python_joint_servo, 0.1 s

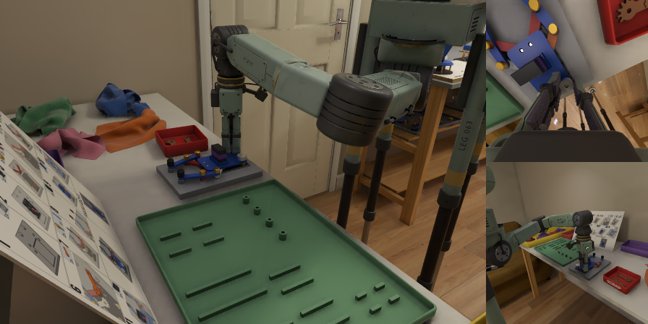R joints -12 95 78 122 79 97 117, 483 -305 54, 0 0 -100, -75 -66 0, 22. Torso joints 590. Camera 1118 265 436, -68 -57 -45, -64 76 1
arm.servo_j([-0.205, 1.662, 1.362, 2.135, 1.380, 1.694, 2.038])
arm.gripper.move(0.022)
torso.move(0.590)

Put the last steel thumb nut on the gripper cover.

arm.servo_j([-0.197, 1.628, 1.343, 2.136, 1.397, 1.729, 2.543])
arm.gripper.move(0.013)
